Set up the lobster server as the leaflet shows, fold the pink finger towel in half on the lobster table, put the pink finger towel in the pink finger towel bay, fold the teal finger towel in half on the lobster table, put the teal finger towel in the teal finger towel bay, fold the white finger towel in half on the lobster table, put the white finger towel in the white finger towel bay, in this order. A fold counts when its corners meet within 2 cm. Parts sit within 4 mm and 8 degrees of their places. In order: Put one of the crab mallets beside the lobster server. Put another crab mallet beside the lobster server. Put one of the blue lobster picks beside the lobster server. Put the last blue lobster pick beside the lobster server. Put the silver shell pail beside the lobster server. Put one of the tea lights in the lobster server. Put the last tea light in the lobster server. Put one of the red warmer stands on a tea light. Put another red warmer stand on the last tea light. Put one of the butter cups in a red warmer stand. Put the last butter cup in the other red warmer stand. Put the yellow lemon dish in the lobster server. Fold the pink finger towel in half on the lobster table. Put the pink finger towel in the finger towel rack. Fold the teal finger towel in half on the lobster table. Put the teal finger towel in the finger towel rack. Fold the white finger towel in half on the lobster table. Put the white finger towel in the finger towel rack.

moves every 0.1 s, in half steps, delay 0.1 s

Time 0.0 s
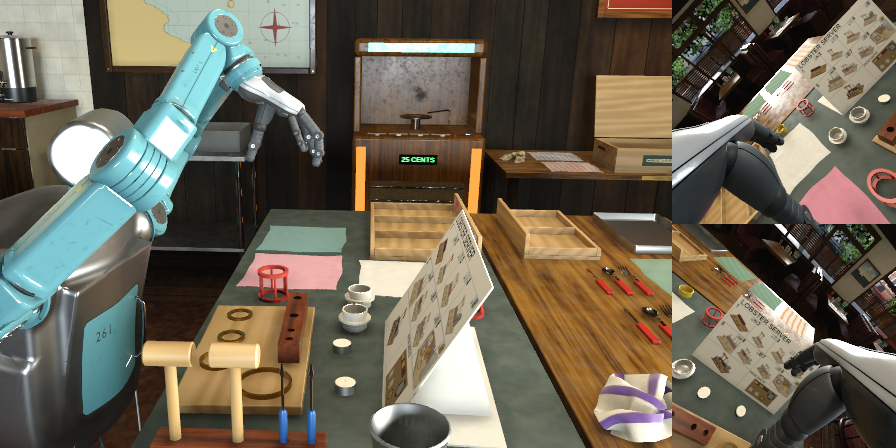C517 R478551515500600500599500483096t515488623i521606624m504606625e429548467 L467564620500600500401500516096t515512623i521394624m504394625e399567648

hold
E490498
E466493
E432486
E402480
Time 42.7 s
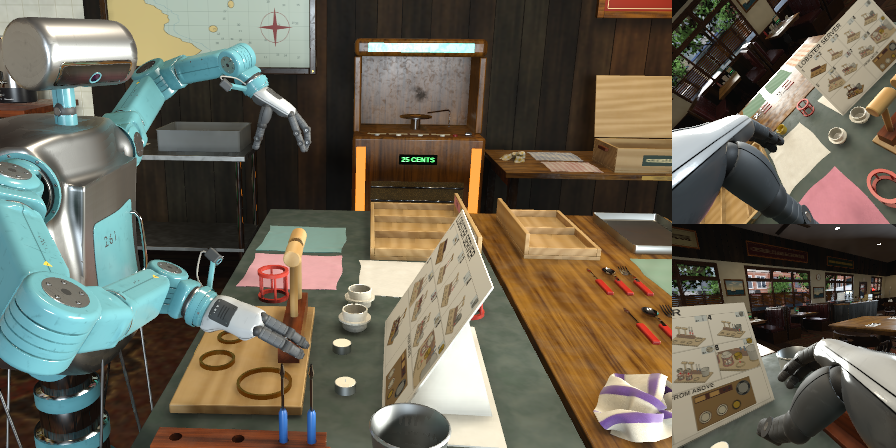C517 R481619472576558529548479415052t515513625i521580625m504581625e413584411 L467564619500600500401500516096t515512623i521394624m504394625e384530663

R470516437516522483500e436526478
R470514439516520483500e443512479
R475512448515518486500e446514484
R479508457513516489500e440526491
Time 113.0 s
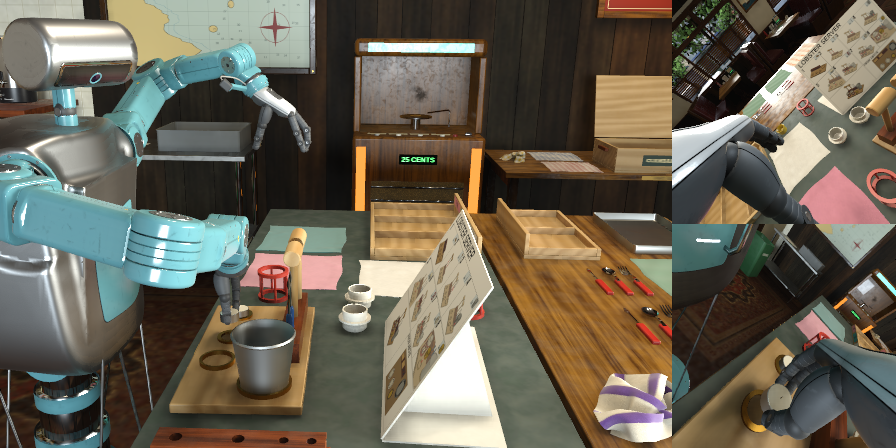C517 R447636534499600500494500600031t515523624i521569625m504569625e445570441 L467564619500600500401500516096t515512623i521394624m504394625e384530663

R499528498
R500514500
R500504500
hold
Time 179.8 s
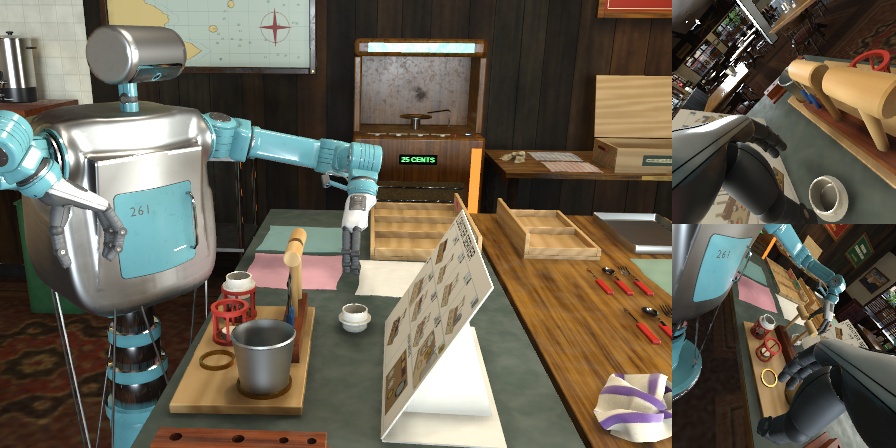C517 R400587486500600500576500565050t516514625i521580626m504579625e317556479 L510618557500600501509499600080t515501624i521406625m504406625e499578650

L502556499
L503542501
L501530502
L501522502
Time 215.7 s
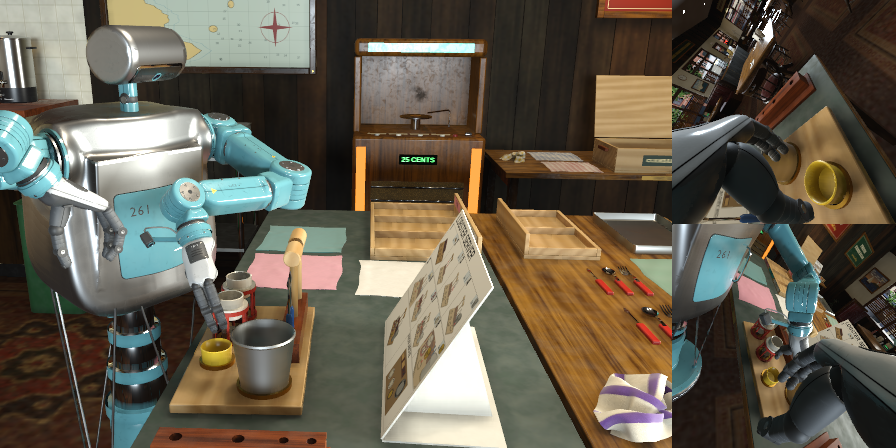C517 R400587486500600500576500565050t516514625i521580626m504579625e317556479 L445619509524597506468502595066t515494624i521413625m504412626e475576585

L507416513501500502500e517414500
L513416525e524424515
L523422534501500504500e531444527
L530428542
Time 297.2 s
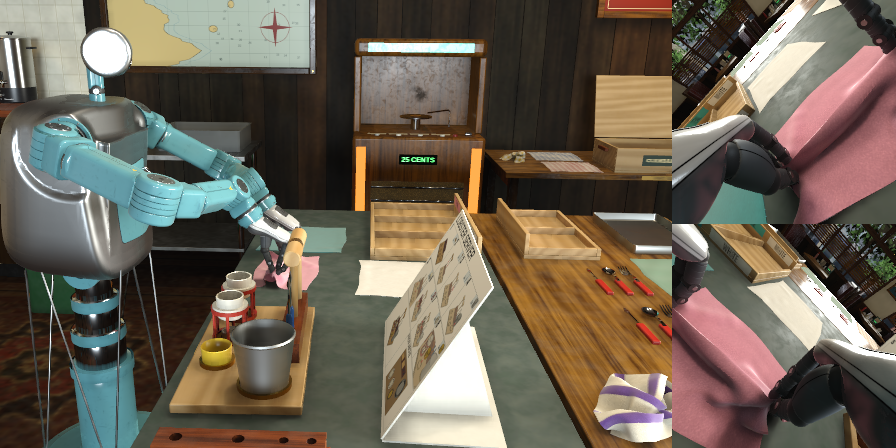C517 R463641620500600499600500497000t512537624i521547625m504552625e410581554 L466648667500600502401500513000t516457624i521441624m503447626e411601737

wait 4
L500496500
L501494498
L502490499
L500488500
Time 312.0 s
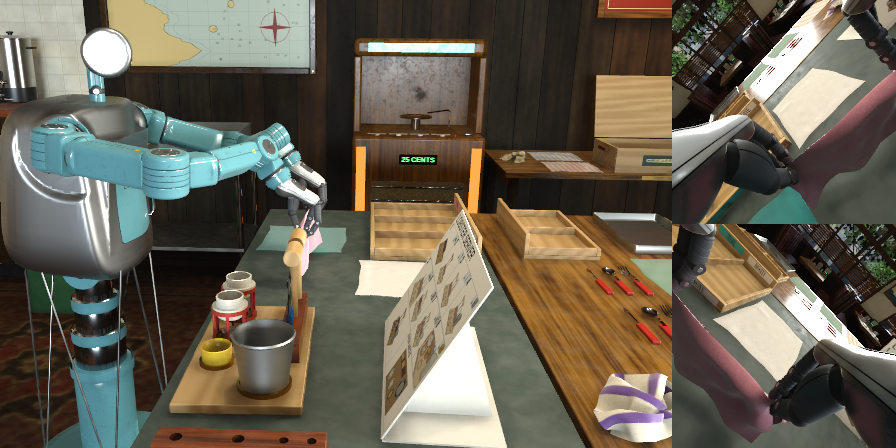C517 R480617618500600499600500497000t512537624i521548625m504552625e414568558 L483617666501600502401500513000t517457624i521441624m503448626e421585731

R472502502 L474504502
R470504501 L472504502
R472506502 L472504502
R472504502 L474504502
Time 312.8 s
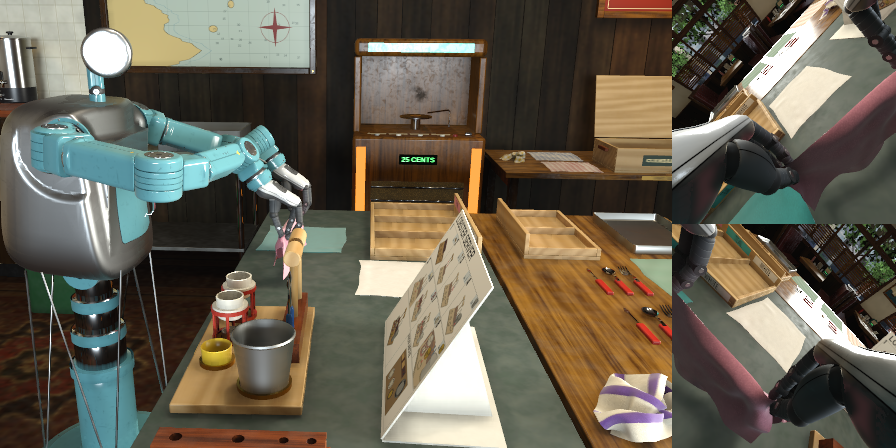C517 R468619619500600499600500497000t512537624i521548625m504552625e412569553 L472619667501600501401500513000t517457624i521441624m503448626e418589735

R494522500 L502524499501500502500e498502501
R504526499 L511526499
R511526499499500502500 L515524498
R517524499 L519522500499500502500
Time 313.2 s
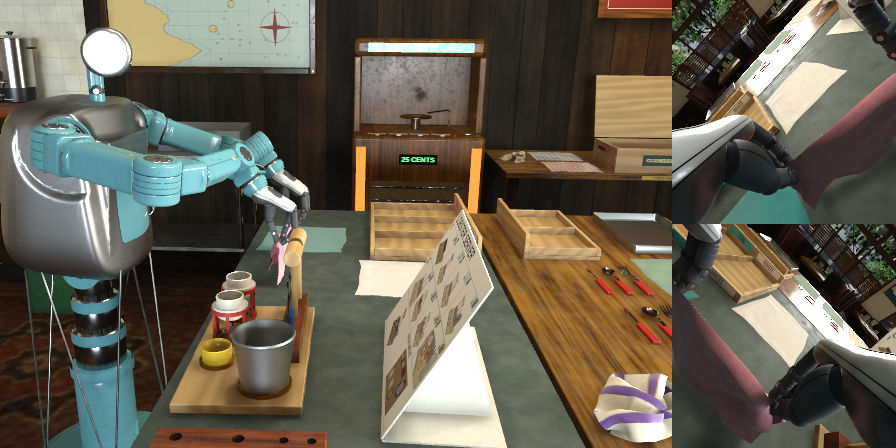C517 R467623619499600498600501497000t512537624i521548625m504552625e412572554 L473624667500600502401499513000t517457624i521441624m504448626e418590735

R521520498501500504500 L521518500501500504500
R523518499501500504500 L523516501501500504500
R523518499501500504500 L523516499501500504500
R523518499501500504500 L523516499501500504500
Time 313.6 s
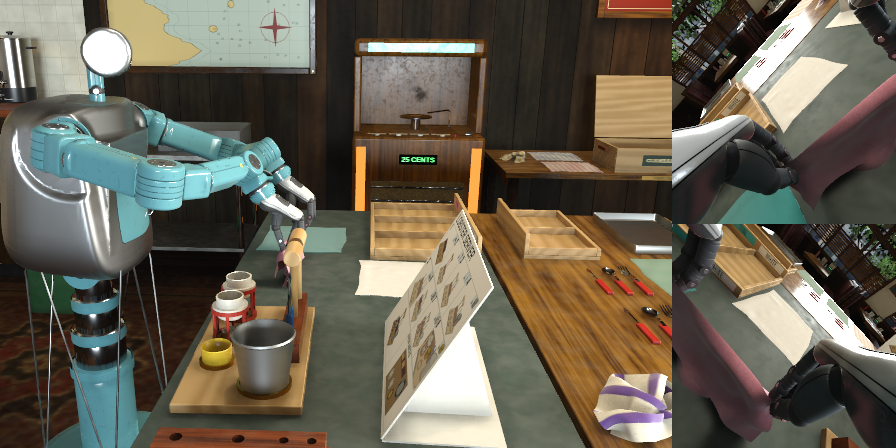C517 R472628619496600499600504497000t512537624i521548625m504552625e413573556 L477628667497600503401496513000t517457624i521441624m504448626e419590732

R523516499501500504500e507498512 L523516499501500504500
R523516499501500504500 L523516499501500504500
R523516499501500504500 L523516499501500504500
R523518499500500506500 L523516499501500504500
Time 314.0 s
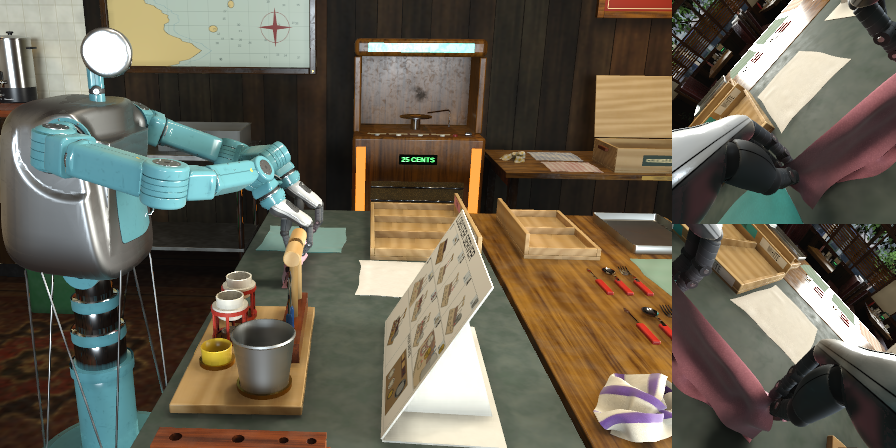C517 R476631619492600499600507496000t512537624i521548625m504552625e414574560 L482632666493600503401492513000t517457624i521441624m504448626e420590728

R523518499 L523516499500500506500
R523516499499500504500 L523516499
R524516497500500506500 L523516499501500504500
R526516498 L525516499501500504500
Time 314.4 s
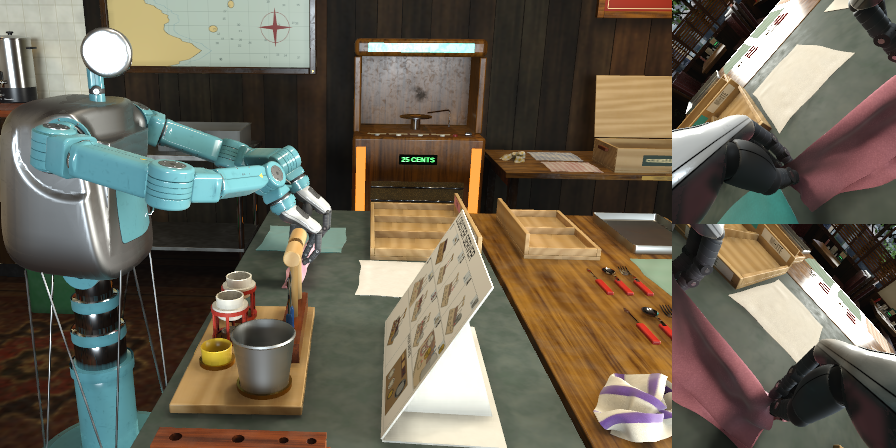C517 R481635618488599499599512496000t512537624i521548625m504552625e416575564 L487636666489599504402488513000t517457624i521441624m504448626e421590724

R525516499501500504500 L526516498501500504500
R525516499500500506500 L523516499501500504500
R523516499500500506500 L523516499501500504500
R525516499501500504500 L525516499500500506500
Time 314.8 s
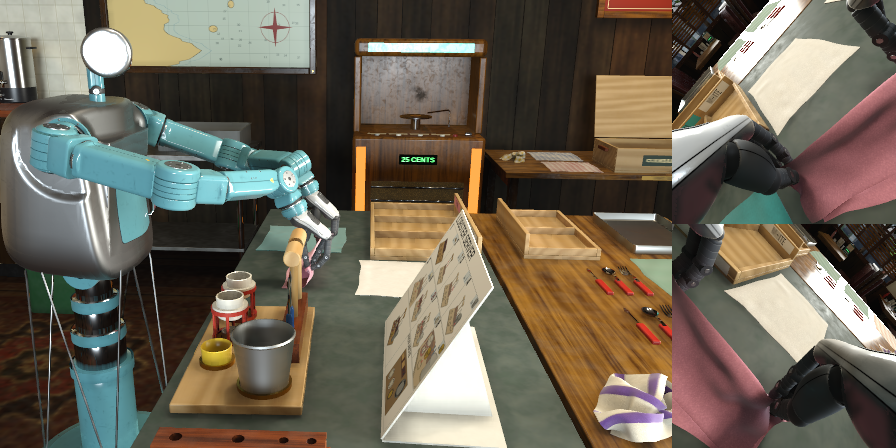C517 R487638618484599499599516496000t512537624i521548625m504552625e418577570 L492639666485599504402484513000t517457624i521441624m504448626e423589717

R526516498501500504500 L526514498500500506500
R526516496498500506500 L526514498501500504500
R526516498498500506500 L523514499501500504500
R523514499501500504500 L521514498501500504500
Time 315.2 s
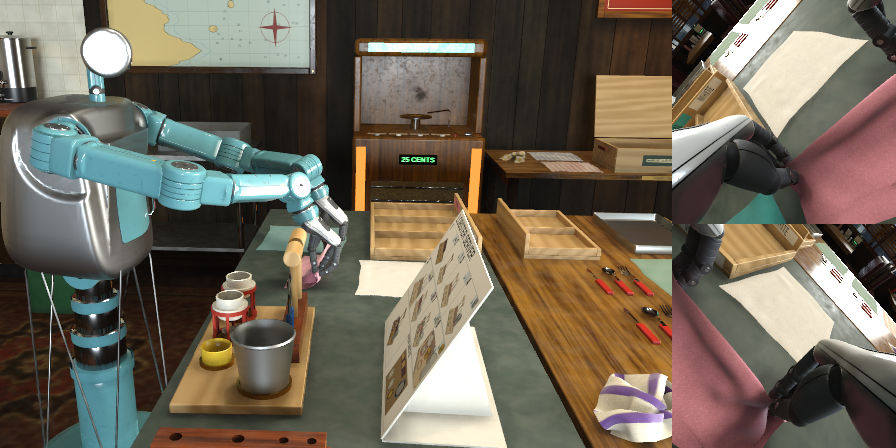C517 R492642618479598499598521497000t512537624i521548625m504552625e419578578 L497642665480598505403479513000t517457624i521441624m504448626e424586708

R519512500501500504500 L519512500501498504500
R517510499 L515510498
R515508500499500502500 L513508500501500502500
R511506499 L510506501
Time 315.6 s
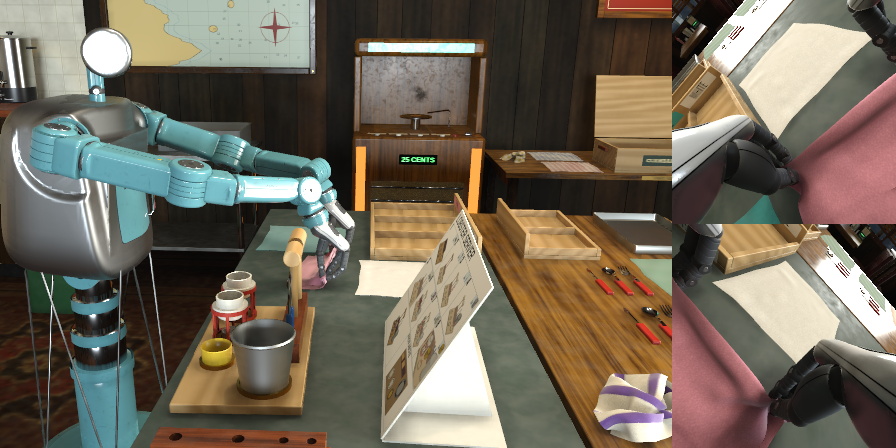C517 R496644617476597499597524497000t512537624i521548625m504552625e420579587 L501645665477597505404476512000t517457624i521441624m504448626e424582698

R506506500499500502500 L506504500
L504500499
L502500501
hold
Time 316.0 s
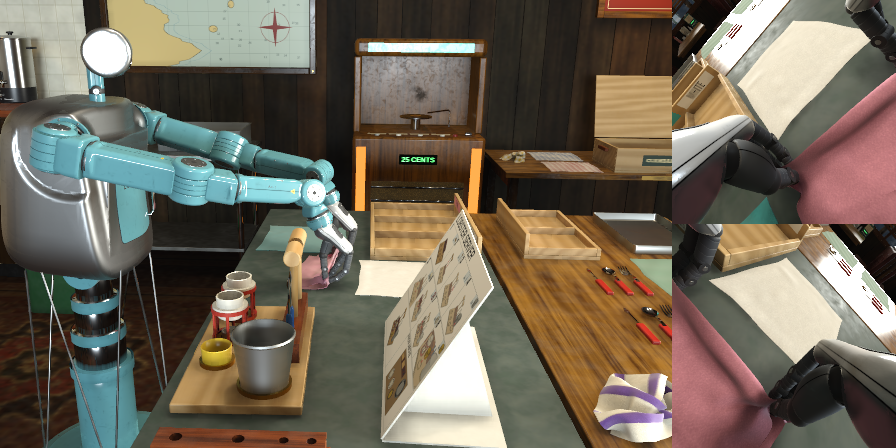C517 R497645618475597499597525496000t512537624i521548625m504552625e420579590 L502645665476597505404476513000t517457624i521441624m504448626e424580694

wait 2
Rt505512496i499493497m501498499 Lt500491496i500503499m501505497
Rt504501499i500506501m500507500 Lt499503499i500497500m500495499
Rt504489500i500518502m500517500 Lt498517500i500490501m500487499
Rt504485500i500520501m500515500 Lt498522501i500488501m500482500
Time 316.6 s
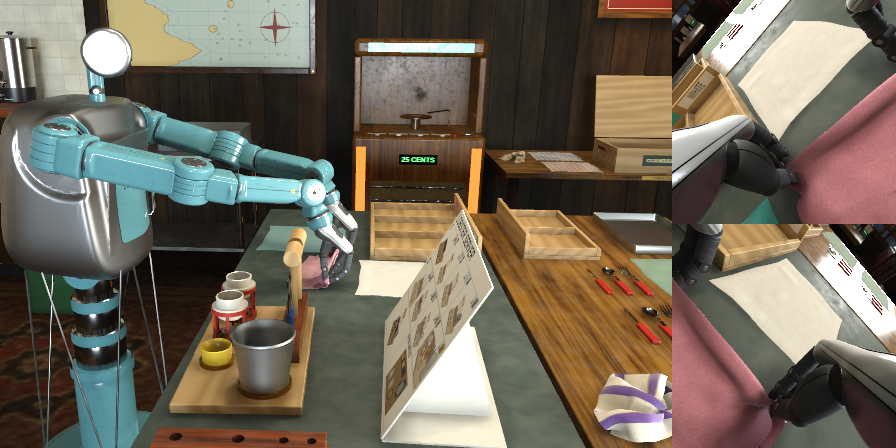C517 R497645617475597499597525496001t512536624i521549625m504556625e420579590 L502645665476597505404476513001t517458624i521439624m504445625e424580694

Rt502485500i500521499m500513500 Lm500484500
Rt500492500i500512499 Lm500491500
hold
hold
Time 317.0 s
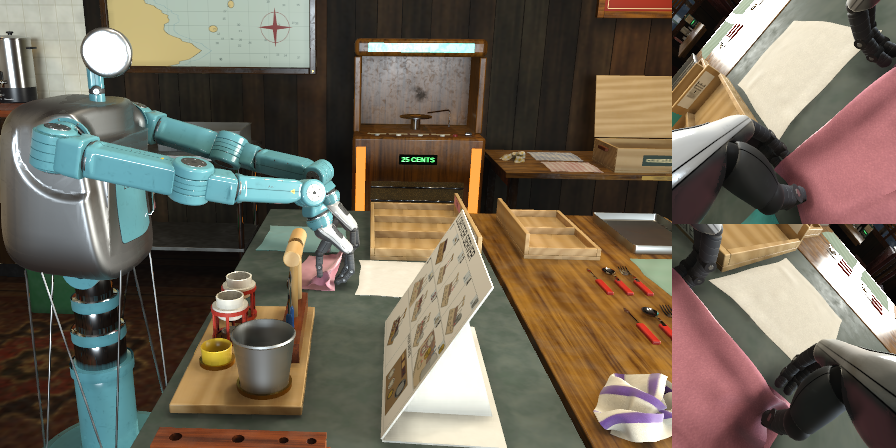C517 R497645617475597499597525496035t515521624i521572625m504571625e420579590 L502645665476597505404476512036t515478625i521428625m504428625e424580694

hold
hold
hold
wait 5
R500498500501500498500 L500498500
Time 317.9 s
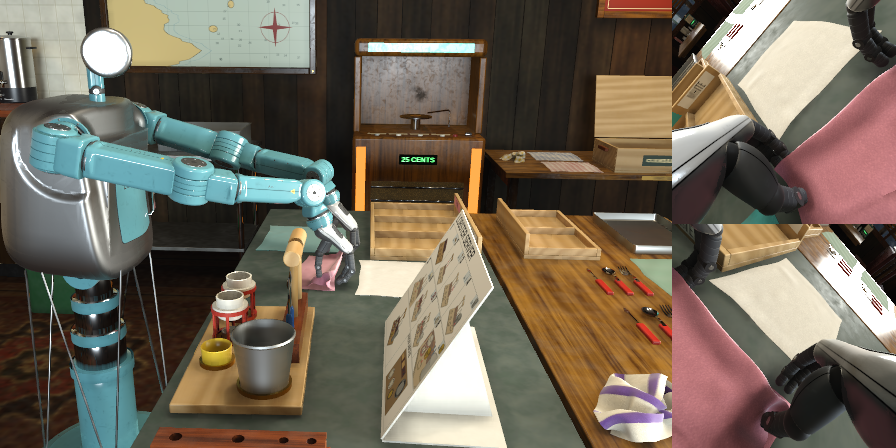C517 R497645617475597499597525496036t515521624i521572625m504572625e420579590 L502645665476597505404476512037t515479625i521428625m504427625e424580694

R500494500501500496500 L500494500499500498500
R501490498500500494500 L500490500500500494500
R500484500500500494500 L500488500500500492500e502510547
R498480499499500491500 L498480499499500491500
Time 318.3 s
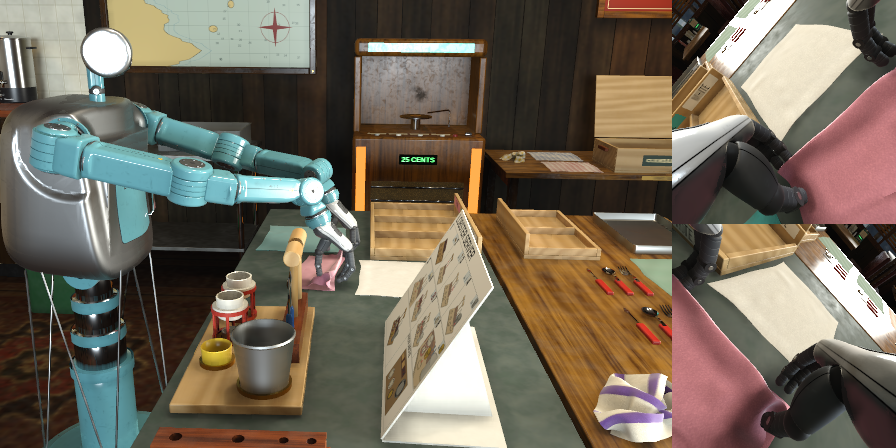C517 R497643617479598499598521496036t515521624i521572625m504572625e420578585 L502643665480598505403480513037t515479625i521428625m504427625e425582701

R496476499500500487500 L496476501497500489500
R494474500500500487500e497484455 L493476502497500489500
R489476503500500487500 L487476500497500489500
R482478503500500487500 L483478501497500489500
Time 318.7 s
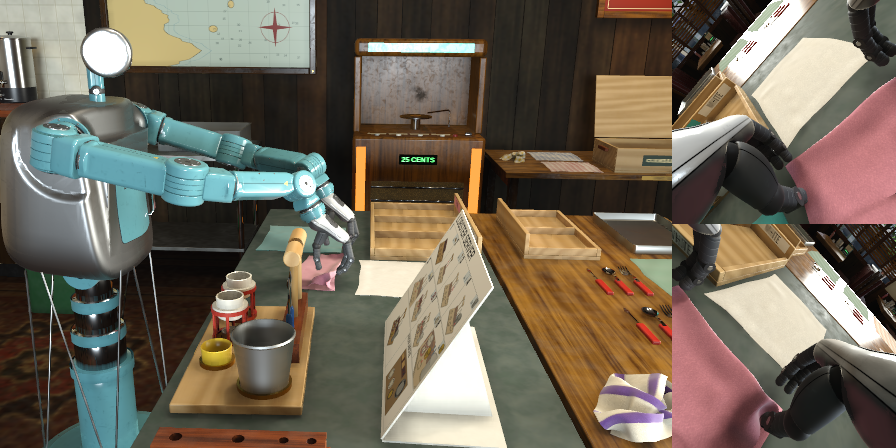C517 R496638617488599499599512496036t515521624i521572625m504572625e419576576 L501638665489599504402488513037t515479625i521428625m504427625e425584712

R479482500501500490500 L479482502499500489500
R477482499500500492500 L479482502499500489500
R477484501500500492500 L477484501499502491500
R479486502500500492500 L479486502499502491500
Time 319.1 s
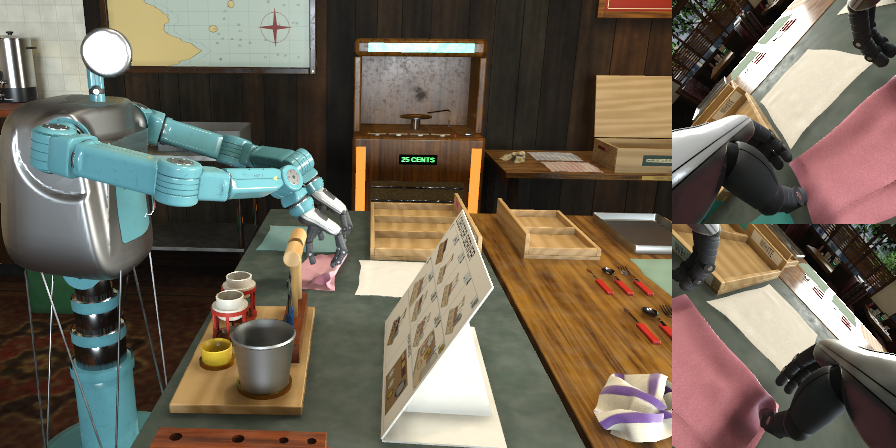C517 R492634618496600499600504496036t515521624i521572625m504572625e417575568 L496634666497600503401497513037t515479625i521428625m504427625e423586721

R483490501500500494500 L483488501498500493500
R489494501499500496500 L489492501
hold
R500500500 L500500500500500500500
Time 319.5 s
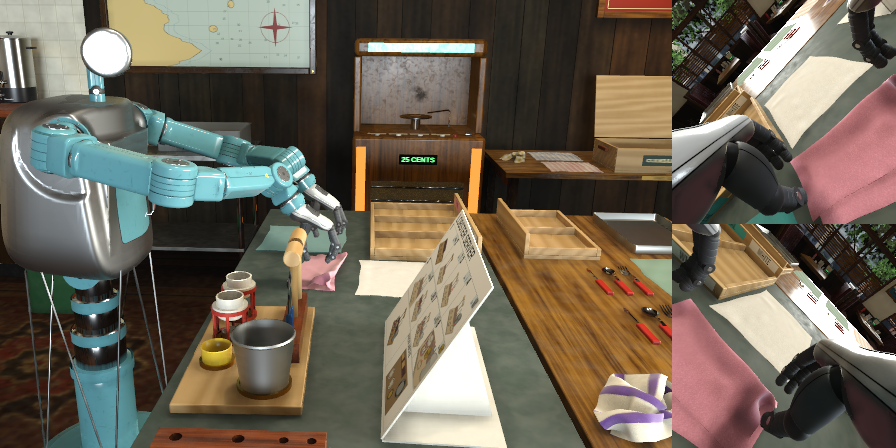C517 R489633618500600499600500496036t515521624i521572625m504572625e416574565 L494633666500600502401500513037t515479625i521428625m504427625e422587725

hold
hold
R493504502 L496504501
R485508502501500502500 L491510501501502502500
R476514503501500504500 L485516502501502504500
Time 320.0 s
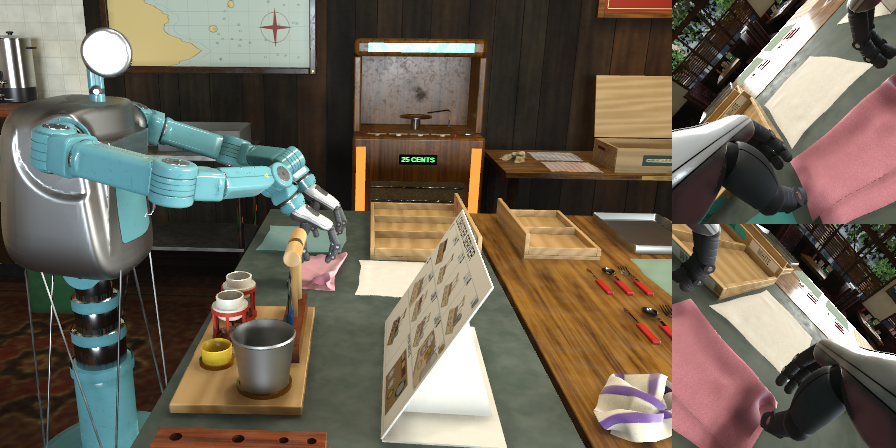C517 R488633618499600499600500496036t515521624i521572625m504572625e416575564 L493633666500600502401500513037t515479625i521428625m504427625e422587725

R472516504501502504500 L480518502500502506500
R467518505500502506500 L478520504500502506500
R467518505500502506500 L478520504501502504500
R467520505500502506500e496502493 L478520504503502505500
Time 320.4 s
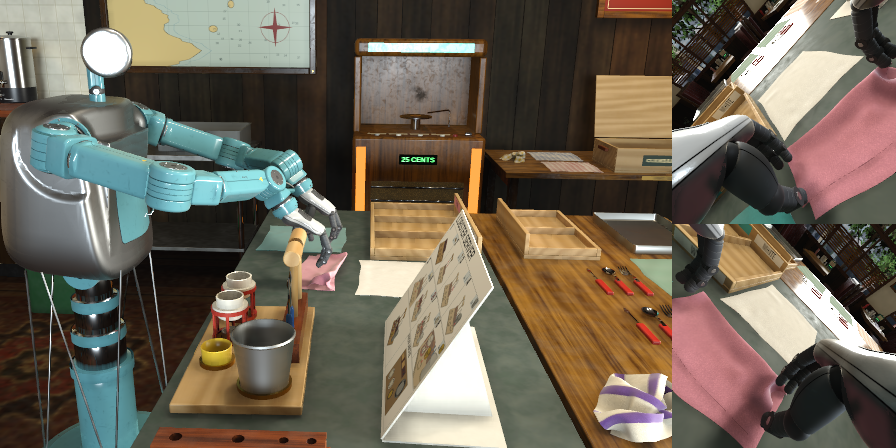C517 R482637619496600499600504495036t515521624i521572625m504572625e415577562 L489637666496600502401496515037t515479625i521428625m504427625e421590727

R468520503498502506500 L479522502502504507500
R470522503499502504500 L482524503
R472526504501502504500 L487526502499502504500
R480526502 L491526501
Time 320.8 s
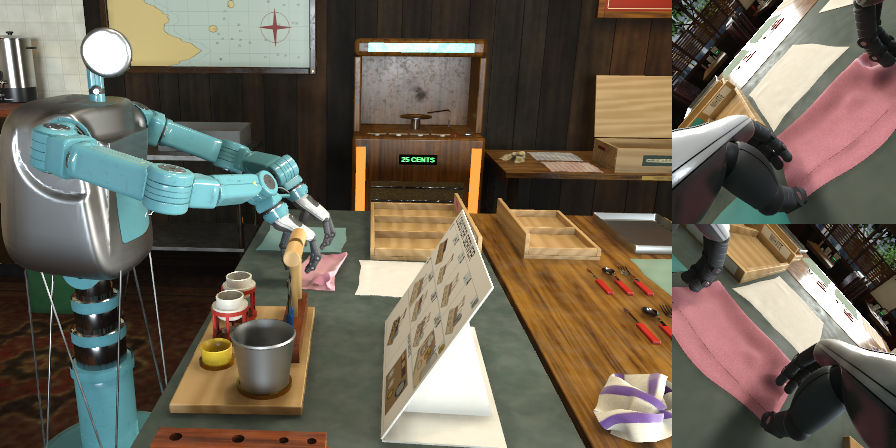C517 R475641620492600499600507494036t515521624i521572625m504572625e414578561 L485642667493600503402492517037t515479625i521428625m504427625e419592728

R489524501 L496522499
R496522501 L498516499
R500516500 L500512500
hold
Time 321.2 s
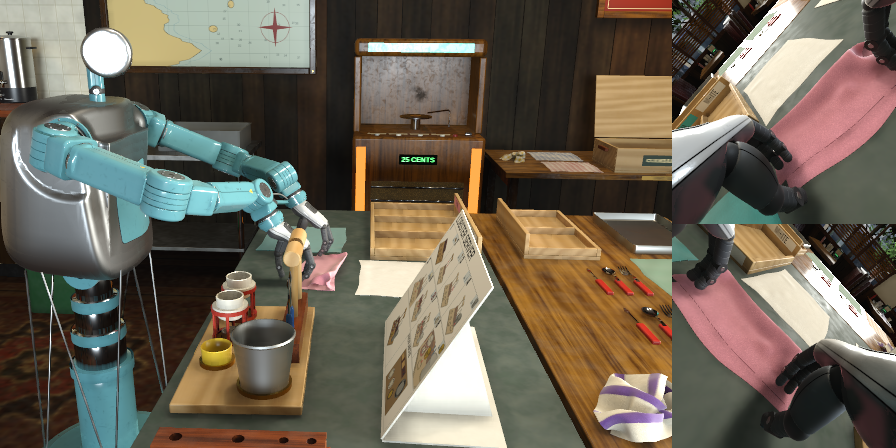C517 R473646620491600499599509493036t515521624i521572625m504572625e413581561 L484646667492600503402492517037t515479625i521428625m504427625e418594728

R500502500 L500502500502500501500
hold
hold
hold
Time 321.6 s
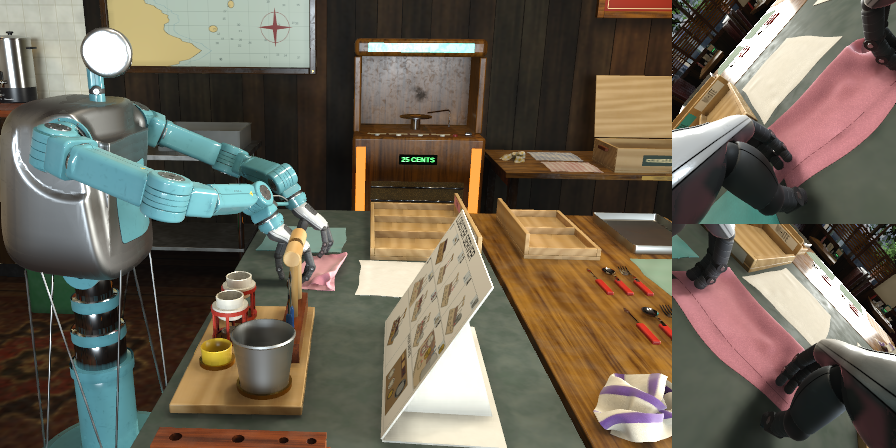C517 R473647620491600499599509493036t515521624i521572625m504572625e413581561 L484647667492600504402491517037t515479625i521428625m504427625e419594728

hold
R500502500500502500500 L500502500
R500504500 L500504500
R500504500 L500506500
R500504500 L500504500
R500504500 L500504500
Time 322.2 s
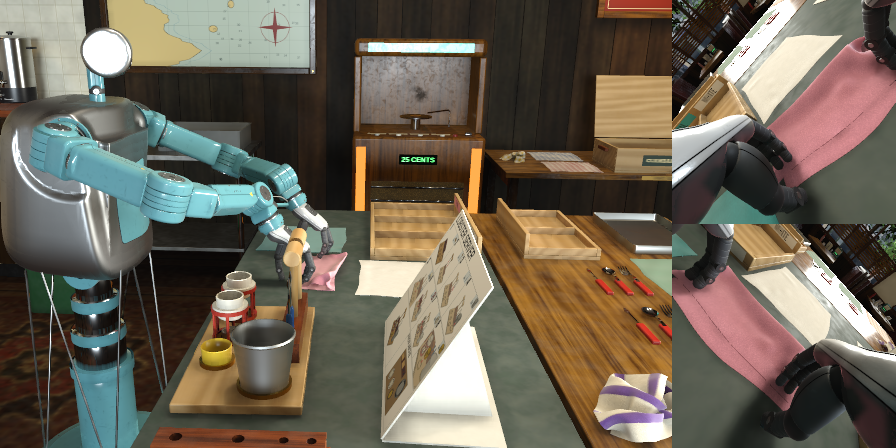C517 R473647620491600499599509493036t515521624i521572625m504572625e413581561 L484647667492600504402491517037t515479625i521428625m504427625e418594728

R500504500
R500504500 L498504499
R498506499 L498506499m501500500
R496504499 L496504501i500499500
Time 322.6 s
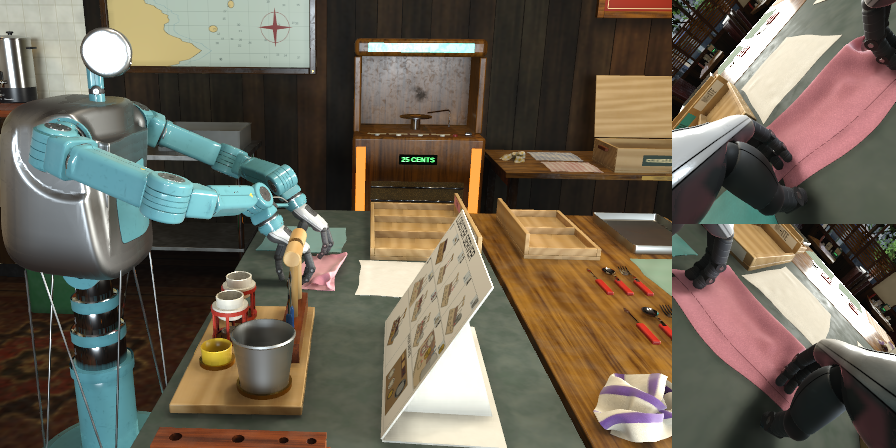C517 R473648620492600499599508493036t515521624i521572625m504572625e413582561 L484648667492600504402492517037t515479625i521428625m504427625e418594728

R494504498 L494504500
R492504498 L492504500
R492504500 L490504499m500501500
R490504499 L490504499
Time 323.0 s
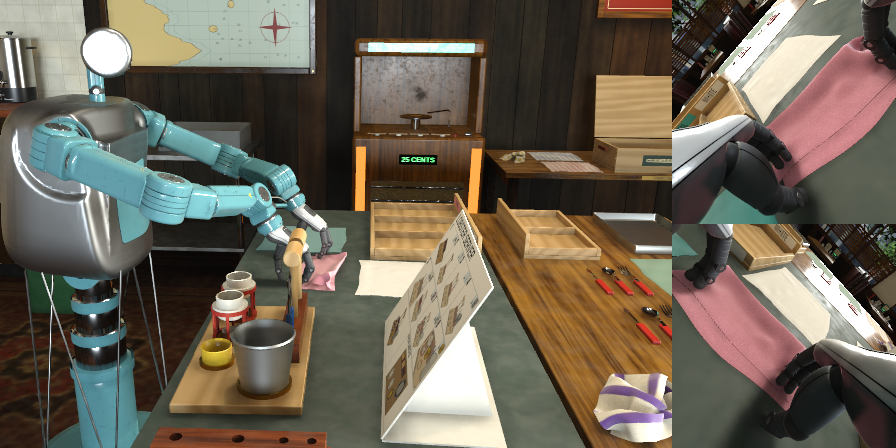C517 R472648620492600500599508493037t515521624i521573626m504572625e413582561 L483648667492600504402492517038t515479625i521426625m505427625e418594728

L490504499i500502501
R492504498 L492504500
Li501503500
Ri500498499 L496506499
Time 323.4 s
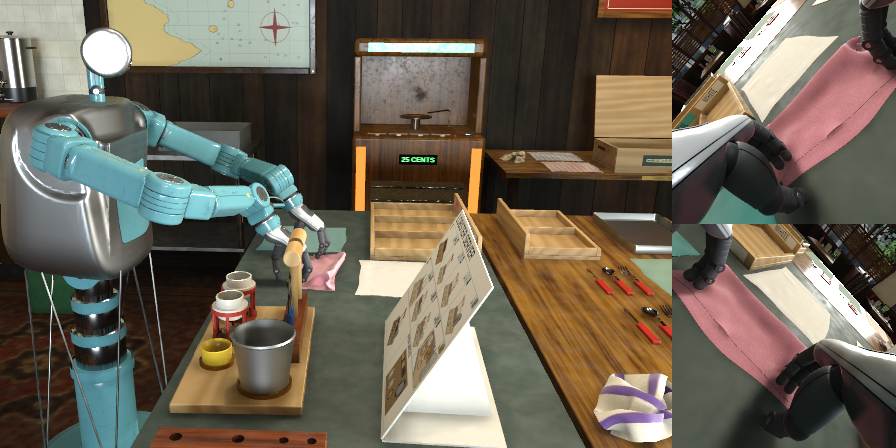C517 R471648620492600500599508493037t515521624i521574626m504572625e413582560 L482647667493600504402492517038t515479625i521426626m505428625e418595729

Li501504499
Ri500497500 Lm500499500
hold
Li499502500
Lm499500500
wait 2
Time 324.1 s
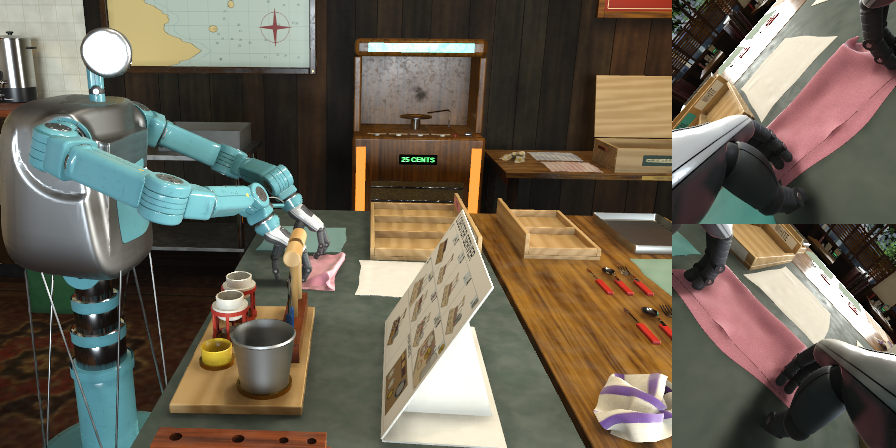C517 R471648620492600500599508493036t515521624i521572626m504572625e413582560 L481648667492600503402492517037t515479625i521428625m504428625e418595729

Ri499498500
R496504499 L496504501
L494504500i500501500m500500501
R495504496 L491504501
R493504496 L491504501m501500500
R493504496499500502500 L489506501
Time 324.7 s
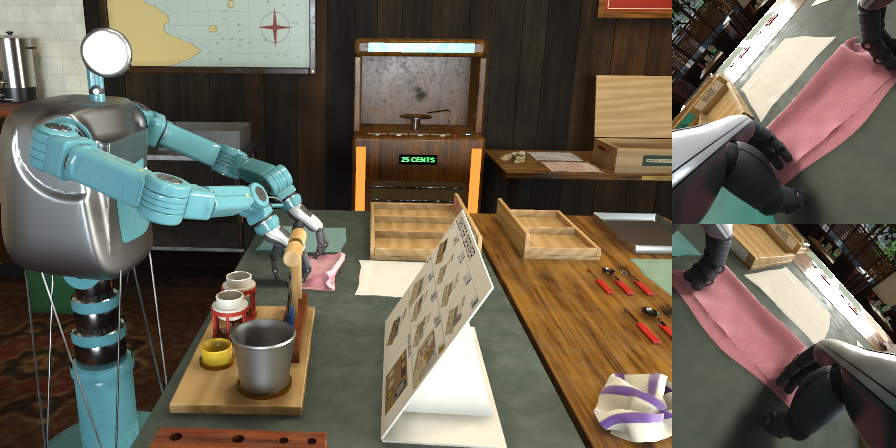C517 R470648620492600500599508493036t515521624i521572626m504572625e412582559 L480648667492600503402492517037t515479625i521428626m504427626e417595730

R493504496i500499499 L489506501
R492504498 L489504501
R494504498i501499499 L489504501
R496504499i501499500
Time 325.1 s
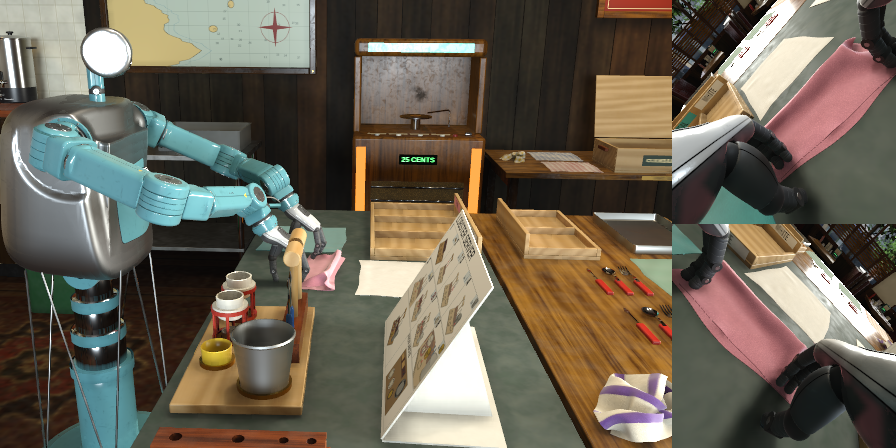C517 R469648619492600500599508493036t515521624i521572625m504572625e412582559 L479648667493600504402492517037t515479625i521428626m505427625e417595731

R496504499 L494504500
Rm500501501
hold
Ri500499500
